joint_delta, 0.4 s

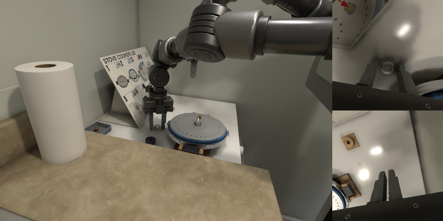R joints 120 -23 136 92 55 26 -156, 579 -257 161, 0 0 -100, 0 -100 0, 6. L joints 90 -6 -120 48 -67 20 97, 627 53 13, 0 0 -100, -79 -61 0, 37. Torso joints 747. Base. Camera 360 645 391, 33 -84 -43, -92 -38 4

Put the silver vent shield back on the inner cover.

R500500500500500500500502 L500500500499500501500463 B500500500
